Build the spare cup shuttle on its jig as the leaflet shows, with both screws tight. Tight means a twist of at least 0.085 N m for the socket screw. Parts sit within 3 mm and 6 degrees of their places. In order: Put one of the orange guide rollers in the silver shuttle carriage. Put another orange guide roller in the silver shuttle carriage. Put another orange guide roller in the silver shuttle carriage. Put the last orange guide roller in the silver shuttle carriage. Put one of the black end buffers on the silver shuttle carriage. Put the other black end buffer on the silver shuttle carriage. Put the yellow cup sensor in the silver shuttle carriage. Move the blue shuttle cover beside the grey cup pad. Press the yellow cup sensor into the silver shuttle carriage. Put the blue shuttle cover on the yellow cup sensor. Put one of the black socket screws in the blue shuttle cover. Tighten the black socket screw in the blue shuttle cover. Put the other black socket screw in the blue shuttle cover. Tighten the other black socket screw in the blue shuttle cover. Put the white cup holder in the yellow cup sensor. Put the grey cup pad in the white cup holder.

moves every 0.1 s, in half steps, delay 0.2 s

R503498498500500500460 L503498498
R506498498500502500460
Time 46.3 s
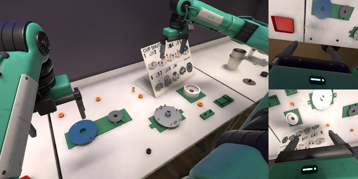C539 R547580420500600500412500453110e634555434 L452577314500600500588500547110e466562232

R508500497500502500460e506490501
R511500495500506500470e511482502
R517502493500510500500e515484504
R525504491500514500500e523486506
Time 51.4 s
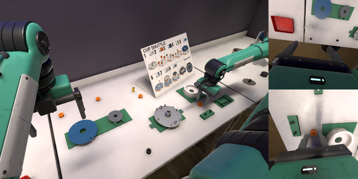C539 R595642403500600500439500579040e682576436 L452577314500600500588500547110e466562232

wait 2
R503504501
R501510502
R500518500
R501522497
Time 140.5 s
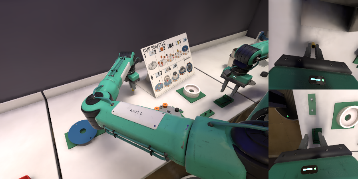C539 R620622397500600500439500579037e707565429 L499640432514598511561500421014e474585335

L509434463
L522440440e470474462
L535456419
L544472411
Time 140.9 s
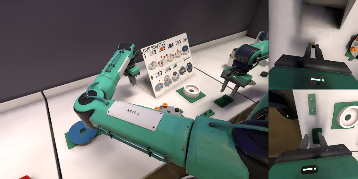C539 R620622398500600500439500579037e707565429 L499628427514598511562500421014e470580332

L552484408
L555488413
L563494418
L572498424
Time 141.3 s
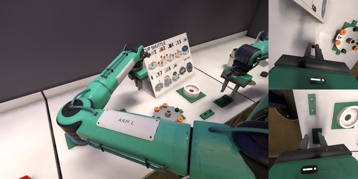C539 R620622397500600500439500579037e707565429 L509622409513598511562501421014e464578320

L575500429
L577500435e498504494
L579502438e502504503
L578502441e508510512
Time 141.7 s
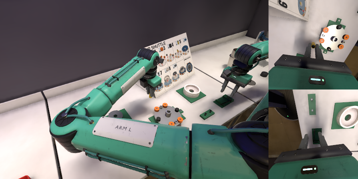C539 R620622397500600500439500579037e707565429 L523621393513598511561500421014e462580313

L570508446e508514512
L557514455
L538522467
L524528479
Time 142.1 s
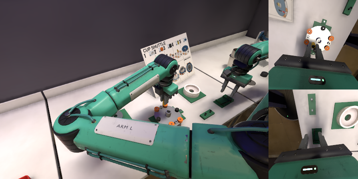C539 R620622397500600500439500579037e707565429 L539623382514598511562500421014e462581315

L512524489
L504516495
hold
hold
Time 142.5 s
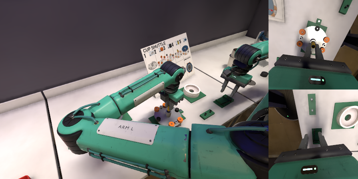C539 R620622397500600500439500579037e707565429 L543628378514598510561500421014e464585315

L501498497
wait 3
L502502499
hold
L502502499
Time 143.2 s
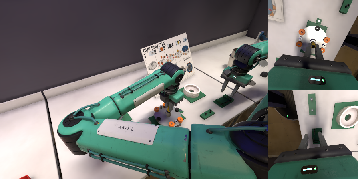C539 R620622397500600500439500579037e707565429 L543629378514598510561500421014e464585315

L501502497
L501504497
L501504497
L502504499
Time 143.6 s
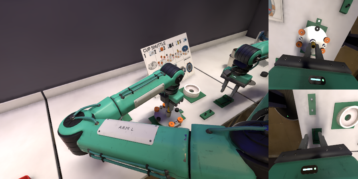C539 R620622397500600500439500579037e707565429 L543630378514598510561500421014e464586315

L500504500
L499504498
L501504497
L501504497
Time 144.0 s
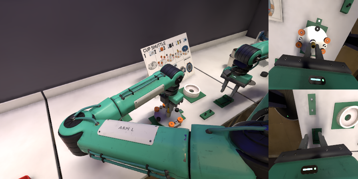C539 R620622397500600500439500579037e707565429 L543631378514598510561500421014e464586315

L501504497
L501504497
L501504497
L501506497
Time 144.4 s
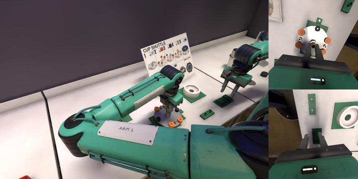C539 R620622397500600500439500579037e707565429 L543632378514598511561500421014e464587314

L501506497
L501504497
L501504497
L501504497
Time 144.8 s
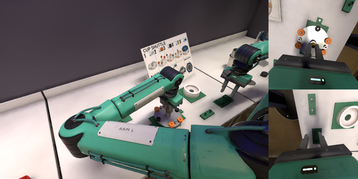C539 R620622397500600500439500579037e707565429 L543633378514598510561500421014e464588314

L501504497
L501504497
L501504497
L501502497
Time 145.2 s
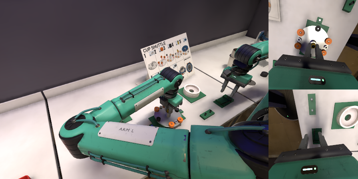C539 R620622397500600500439500579037e707565429 L543634378514598511561500421014e464588314

hold
hold
L501504497
hold
L501506497
hold
hold
L499508498
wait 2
R499498498500500500520 L499504498500500500540
L499500498500500500540
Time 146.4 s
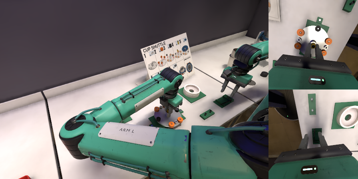C539 R620622397500600500439500579037e707565429 L543635378514598511561500421014e464588314

L501500497500500500533
L501494497
R497498495 L501490497
R489498495 L502484499
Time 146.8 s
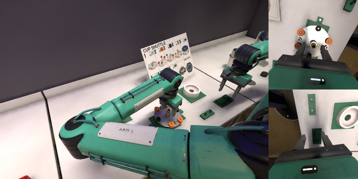C539 R620622397500600500439500579057e707565429 L543635378514598510561500421054e464588314

R475500495498498501500 L502472499
R464500493498496504500 L499458498
R450500490496494505500 L485446496
R439498488496494505500 L467446490500498500500
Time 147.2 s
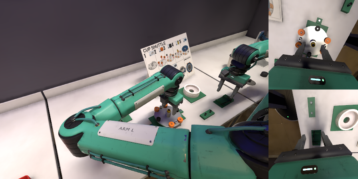C539 R616622397500600499438500578057e704566431 L543631378514598511561500421056e464587314

R425498485494494506500 L440464485502494499500
R417496483494494506500 L416484481503492498500
R413498481494492506500e417508519 L404496478502492496500
R415498480493492507500e420506513 L404500478502492496500e478476405
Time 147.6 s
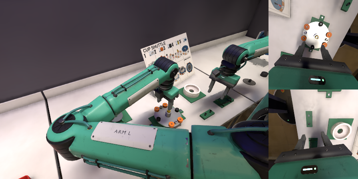C539 R604622395496600496435501576057e691568435 L536622377514598511563500422056e461581309

R416498481494492509500 L405500479503490498500
R416498481494492509500 L404502482503490498500
R416500481494492509500 L406504481502490499500
R415500484493492507500 L403504480502490499500
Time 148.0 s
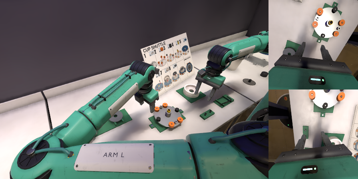C539 R584622391492599490430501572057e673569438 L513622372516598515568500427056e456577288

R416500486494494506500 L406502481503490498500
R417498483496494508500 L409502481503492498500
R424498483496494508500 L416502481502492499500
R435498485494494506500 L427502484502492499500
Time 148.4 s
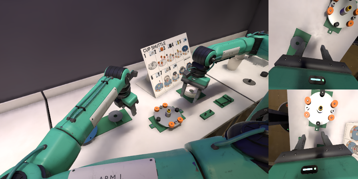C539 R567622388488598486427501568057e657572438 L495623369516597517573500431056e455573272

R448496491494494506500 L442500485502494499500
R461496492 L455500489
R474498493498498504500 L470498494501496502500
R485498496 L483498497
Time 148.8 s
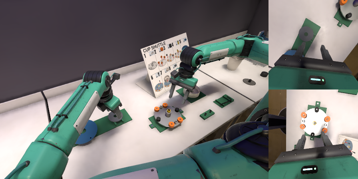C539 R551622385485597481423501564057e644574436 L477624365517597519576499435056e456570263

R496498498 L493498497
L499498498500500500500
hold
hold
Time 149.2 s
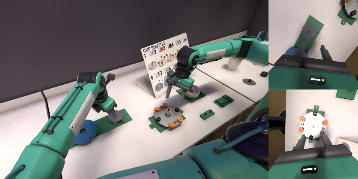C539 R548622384484597480423501564057e641575435 L473624365516597520577500437056e456570261

hold
L504496499
B500503500
B500513500
B500527500
B500540500
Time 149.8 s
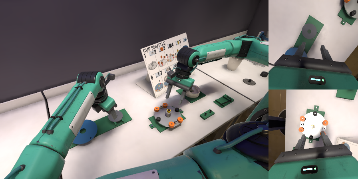C539 R548622384484597480423500564057e641575435 L473624365517597520577500437056e456570261

B500550500
B500558500
B500561500
L502498499 B500559500
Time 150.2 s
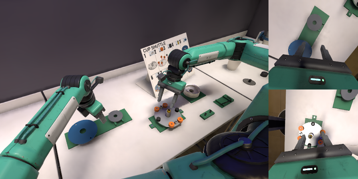C539 R534622377484597480423500564057e627575427 L460624357516597520577500437056e442570253

B500553500
B500545500
B500535500
R506498501 B500521500
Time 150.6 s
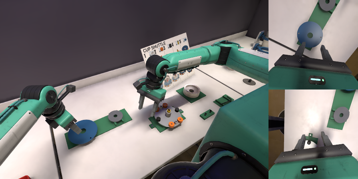C539 R512622365484597480423501564057e605575416 L437624345517597520577500437056e420570242

hold
hold
hold
hold
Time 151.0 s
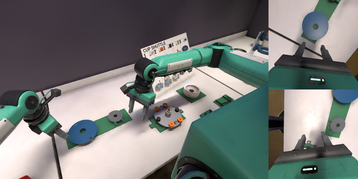C539 R503622360484597480423501564057e597575411 L428624341517597520577500436056e411570238

hold
hold
hold
hold
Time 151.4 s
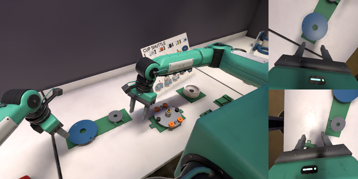C539 R504622361484597480423500564057e596575411 L429624341517597520577500437056e412570237

hold
hold
R497500499
R493500500 L503500498
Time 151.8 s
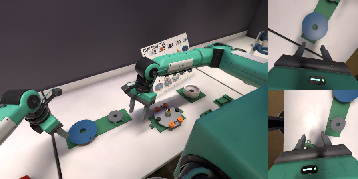C539 R504622361484597480423500564057e597575411 L429624341516597520577500437056e412570237

R487500502 L503504498
R479500504 L503506498
R468500507 L502510499
R462500508 L502512499
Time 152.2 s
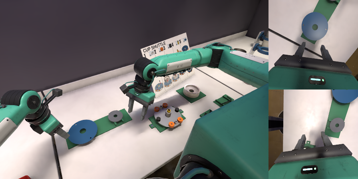C539 R502622361484597480423500564057e595575411 L429624341516597520577500436056e412570237

R453504509 L502516499
R444506510 L502518499
R437506510 L503520501
R436506511 L503520501
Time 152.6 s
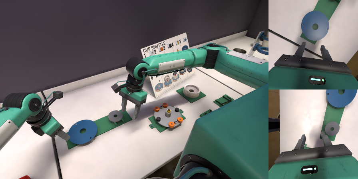C539 R493623363484597480423501564057e588575409 L429627341517597520577500437056e412570237

R436504511 L503522498
R436502511 L503522498
R436502511 L503522498
R434502513 L503522501
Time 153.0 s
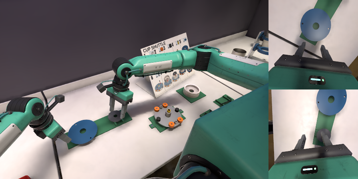C539 R479625365484597480423501564057e577575404 L429632341517597520577500436056e412572238

R434506513 L503522501
R437514513 L503522501
R446530512 L503520501
R456542510 L503520501
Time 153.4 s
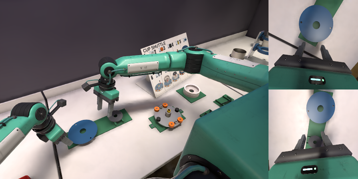C539 R464626368484597480423501564057e565575397 L429638341517597520577500436056e412573238

R472550504 L504520499
R487554499 L506520501
R495552496 L506516501
R496546498 L506512501
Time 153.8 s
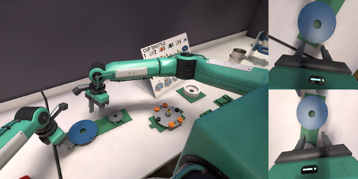C539 R455633370484597480423501564057e556578390 L429642341517597520577500436056e412575239

R496534498 L503508501
R499528496 L503508501
R501518497 L503504501
R502508499
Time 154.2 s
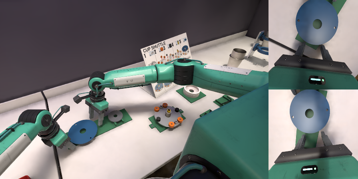C539 R453644370484597480423501564057e555583387 L429646342517597520577500436056e412576239

R503502501 L503498501
hold
hold
L502498499
hold
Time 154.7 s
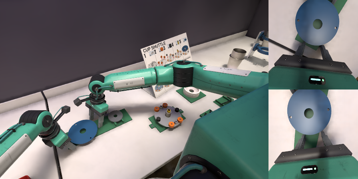C539 R452647370484597480423501564057e554584386 L429647342517597520577500436056e412577240

hold
hold
hold
L503496501
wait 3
R504498499 L504496499
R504496499
L506496501
R501494497 L507496503
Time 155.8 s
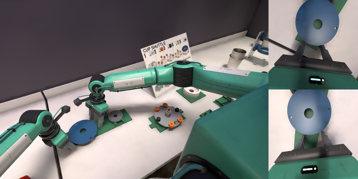C539 R452647370484597480423501564056e554584387 L430647342517597520577500436056e412577240

R499496496 L507498503
R498496494
L504498499
L506498501
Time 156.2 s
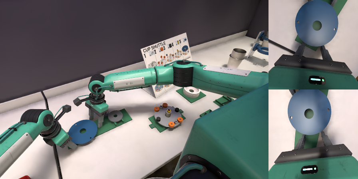C539 R452647369484597480423500564057e554584386 L430646343516597520577500437056e412577240

R503498498
L503498501
hold
hold
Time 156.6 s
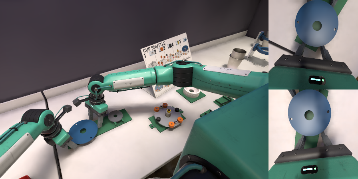C539 R452647369484597480423500564057e554584386 L431647343516597520577500437056e412577241

R502498499
R499498496 L504498502
R498498494 L508498504
R497498492 L509498506
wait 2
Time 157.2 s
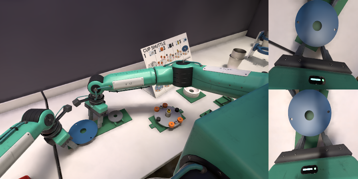C539 R452647369484597480423501564057e553584386 L431647343516597519577500437056e412577241

R500498493 L508496504
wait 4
R499494491 L508494504
R497492492 L508492504
R497486492 L508486504502502499500
R501484490498502501500 L507484503
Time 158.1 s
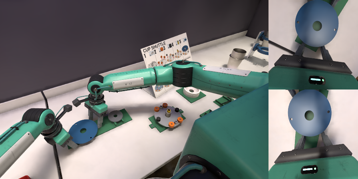C539 R452647369484597481423500564057e553584386 L431646343516597519577500437056e412577241

R501482490 L509482503
R500482493 L508484504502502499500
R500482493499502503500 L508484504
R499486491 L508486504502502499500
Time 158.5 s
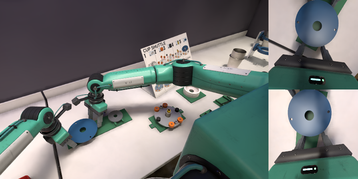C539 R452644369485597481424501564057e553582386 L431644343516597519577500436056e412577241

R499490491 L507488503
R499492491 L507492503502502499500
hold
hold
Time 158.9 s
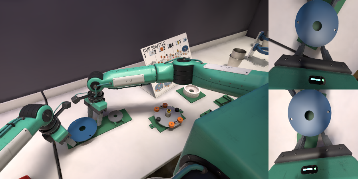C539 R452642369484597481424500565057e554581387 L430642344516597519576500436056e412576241

R500496493498500501500
hold
L509496503
R500496493 L509494503
R502494492 L511492505
R503492493 L512492504
R503490493 L512490504
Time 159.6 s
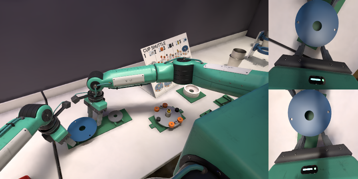C539 R452642369484597481424500565057e554581387 L430642343516597519576500435056e412576241

R504488492498502501500 L513490506502502499500
R506486491 L515488504
R509484492 L518484505502502499500
R510484493 L519482507502502499500
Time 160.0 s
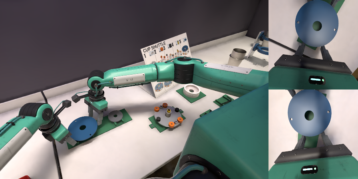C539 R453641369484597481425500566057e555581388 L431640344516597519576500435056e412576241

R510482493498502501500 L519482507
R513480494 L519480507502504499500
R514478493497502502500 L522478507
R517478493 L526476507
